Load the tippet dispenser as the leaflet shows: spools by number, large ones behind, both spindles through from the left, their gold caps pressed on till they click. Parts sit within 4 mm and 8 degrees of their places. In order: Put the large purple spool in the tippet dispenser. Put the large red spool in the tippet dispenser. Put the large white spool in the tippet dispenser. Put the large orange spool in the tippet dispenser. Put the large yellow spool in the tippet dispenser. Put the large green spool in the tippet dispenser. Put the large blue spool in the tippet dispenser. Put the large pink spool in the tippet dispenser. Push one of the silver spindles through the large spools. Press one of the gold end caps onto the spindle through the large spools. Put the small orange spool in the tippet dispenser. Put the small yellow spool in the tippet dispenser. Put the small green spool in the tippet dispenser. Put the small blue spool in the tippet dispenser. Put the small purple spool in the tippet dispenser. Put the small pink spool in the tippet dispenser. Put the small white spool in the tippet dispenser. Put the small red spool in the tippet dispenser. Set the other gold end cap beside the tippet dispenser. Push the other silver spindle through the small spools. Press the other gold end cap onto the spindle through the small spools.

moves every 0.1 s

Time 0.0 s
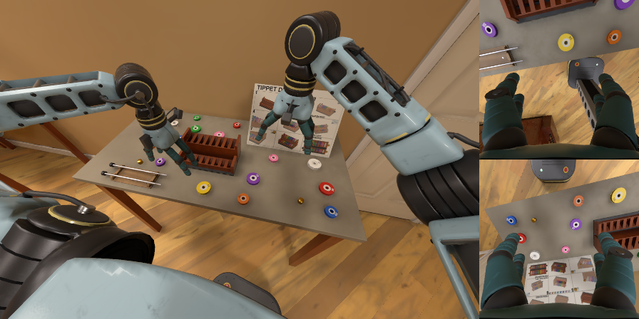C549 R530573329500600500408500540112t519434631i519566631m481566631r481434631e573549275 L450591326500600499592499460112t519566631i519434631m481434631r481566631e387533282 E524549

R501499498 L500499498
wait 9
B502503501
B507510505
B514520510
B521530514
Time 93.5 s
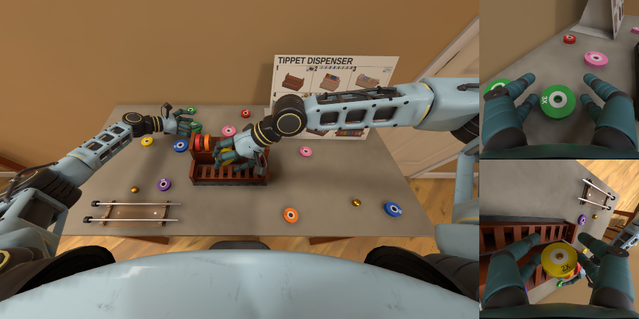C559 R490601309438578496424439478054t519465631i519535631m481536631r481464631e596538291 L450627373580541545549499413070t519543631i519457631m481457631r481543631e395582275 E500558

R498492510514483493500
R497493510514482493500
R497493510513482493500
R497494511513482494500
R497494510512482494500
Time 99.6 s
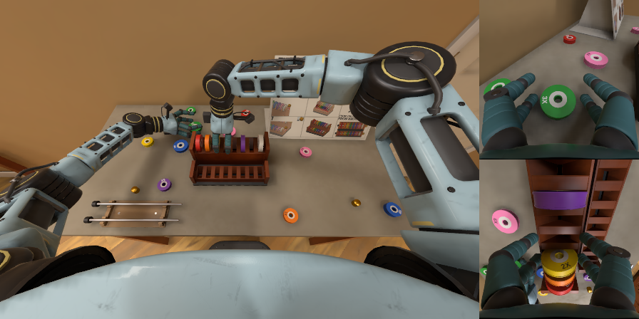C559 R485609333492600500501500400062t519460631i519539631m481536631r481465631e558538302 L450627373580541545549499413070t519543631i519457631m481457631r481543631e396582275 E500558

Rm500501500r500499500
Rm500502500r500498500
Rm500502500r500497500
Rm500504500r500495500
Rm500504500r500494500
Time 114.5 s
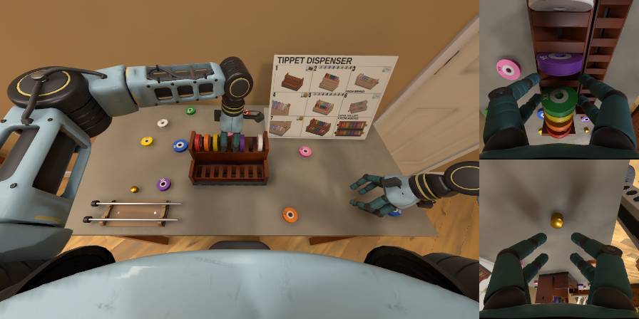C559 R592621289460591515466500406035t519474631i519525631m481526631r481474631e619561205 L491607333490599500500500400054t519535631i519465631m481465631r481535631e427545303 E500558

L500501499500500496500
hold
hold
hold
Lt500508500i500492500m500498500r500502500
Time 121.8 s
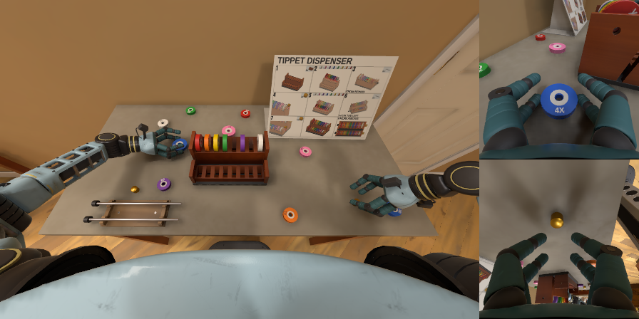C559 R592622289460591515466500406035t519474631i519525631m481526631r481474631e619561205 L438626347589532532534499406054t519535631i519465631m481463631r481537631e382576261 E500558

L501485499m500504500r500496500
L500489499r500496500
Lr500495500
Lm500505500
hold
L500499499r500495500
hold
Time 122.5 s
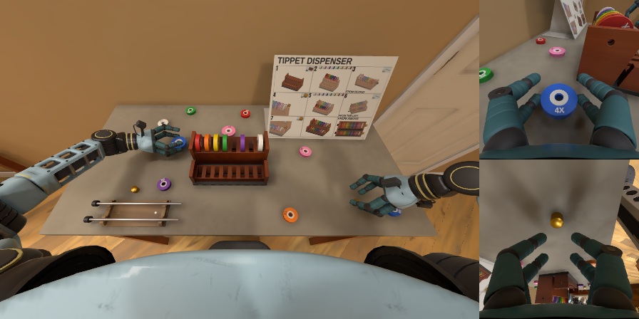C559 R593622289461591515466500406035t519474631i519525631m481526631r481474631e619561205 L438623347589532532534499406054t519535631i519465631m481464631r481536631e381575260 E500558

L500493499500500502500m500506500r500494500
L500481500501500504500e496494495
L499466500501501509500
L500453498502503513500
L502447496502504518500r500493499
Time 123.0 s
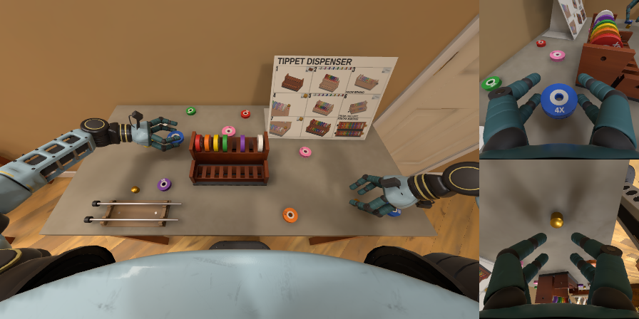C559 R593622289460591515466500406035t519474631i519525631m481526631r481474631e619561205 L438613347586542531532504405054t519535631i519465631m481464631r481536631e379571258 E500558

L507447493503505520500m500506499
L513452490503505521500
L519458488502506521500m500507499r500493499
L525464488501506521500
L530470488501506522500r500493499
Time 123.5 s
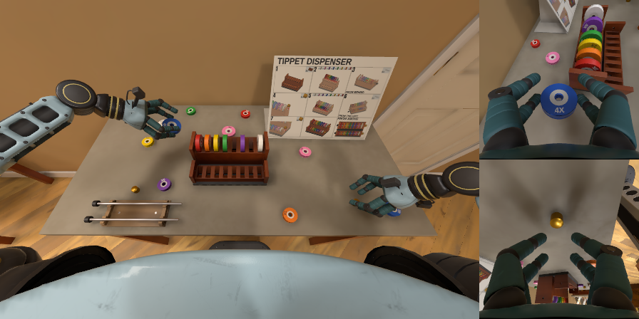C559 R593622289461591515466500406035t519474631i519525631m481526631r481474631e619561205 L445595343571565526521515403054t519535631i519465631m481464631r481536631e376561257 E500558

L533475488500506522500
L535479488500506522500
L537482489498506521500m500508499
L538485491498506521500r500492499
L540488492496505521500
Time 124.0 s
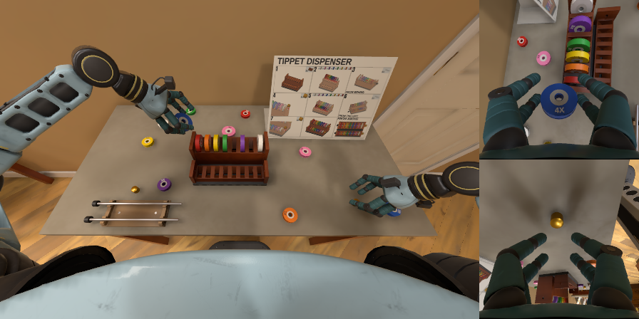C559 R592622289461591515466500406035t519474631i519525631m481526631r481474631e619561205 L459588339550585520507518402054t519535631i519465631m481464631r481536631e382559270 E500558

L542491491495504522500
L544493491494502522500
L545495491494501522500e549482549
Re500503500 L548497491494500521500m500508499
L551499491493499521500e562476543
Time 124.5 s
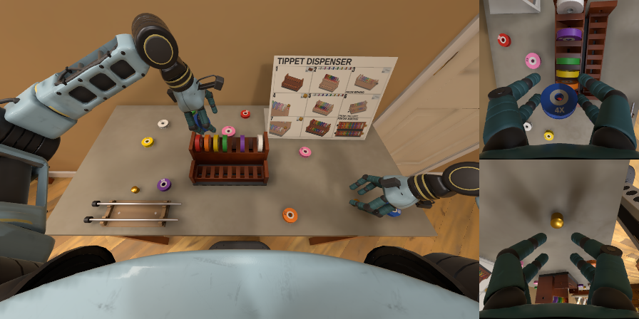C559 R592622289461591515466500406035t519474631i519525631m481526631r481474631e619561205 L477586335521597510500510401054t519535631i519465631m481464631r481536631e400554291 E500558

L553504492493499521500
L553510493493499520500
L547518495495500518500r500491499
L537526496496500515500m500509499
L524529498497500510500
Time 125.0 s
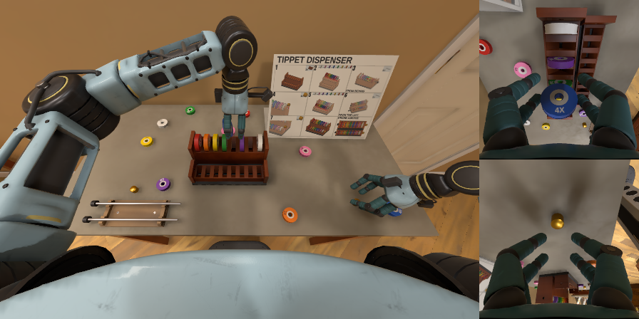C559 R592621289460591515466500406035t519474631i519525631m481526631r481474631e618561205 L496591333494600501500501400054t519535631i519465631m481465631r481536631e428548303 E500558

L512529499498500506500
L504525500499500503500m500509500
L500520499
L499514499
hold
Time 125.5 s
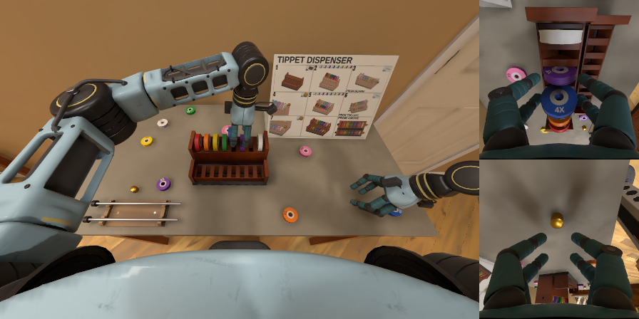C559 R592621289460591515466500406035t519474631i519525631m481526631r481474631e618561205 L499601333490599499500499400054t519535631i519465631m481465632r481536631e434552304 E500558

Lm500509499
Lr500490499
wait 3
Lm500509498
hold
hold
L497500499
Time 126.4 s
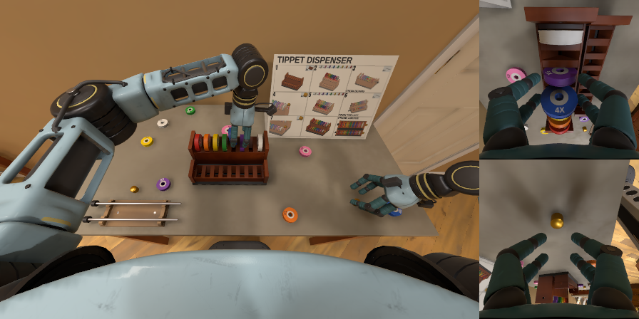C559 R592621289460591515466500406035t519474631i519525631m481526631r481474631e618561205 L499601333490599499500499400054t519535631i519465631m481465631r481536631e434553304 E500558

L496502498
L494504497501500501500
L495504498
L496504499r500489499
L498504499
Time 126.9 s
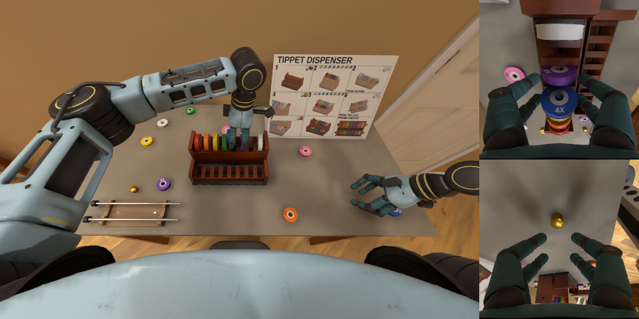C559 R592621289460591515466500406035t519474631i519525631m481526631r481474631e618561205 L497602333489599500500500400054t519535631i519465631m481465631r481535631e433553303 E500558

L498505499
L499504499
L498504499
L499504499m500510499
L499504499
